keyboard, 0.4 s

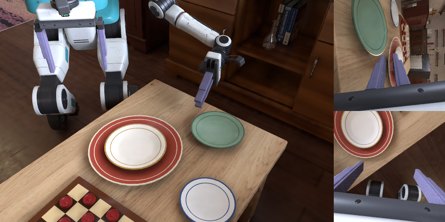R -236 437 697, 0 100 0, -99 0 -11, 128. L 110 620 773, -38 33 -86, -13 -95 -30, 18. Camera 1115, 0 65 76, 100 -1 0

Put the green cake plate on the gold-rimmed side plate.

L> d59 f3 w16 j1
